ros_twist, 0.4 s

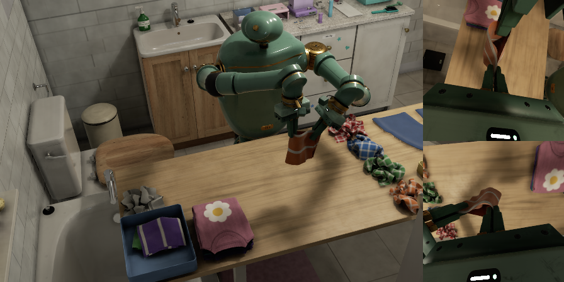R 590 -74 323, 7 2 -100, 17 -99 -1, 3. L 589 4 290, -1 -61 -79, -100 0 1, 4. Base. Camera 1690 -587 1243, -77 16 -62, 26 96 -7

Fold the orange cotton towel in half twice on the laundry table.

right_twist: {linear: {x: -0.001, y: -0.001, z: 0.000}, angular: {x: 0.01, y: 0.01, z: 0.01}}
right_gripper: {position: 0.004}
left_twist: {linear: {x: -0.005, y: -0.021, z: 0.004}, angular: {x: 0.05, y: -0.01, z: -0.01}}
left_gripper: {position: 0.005}
cmd_vel: {linear: {x: 0.000, y: 0.000}, angular: {z: 0.000}}
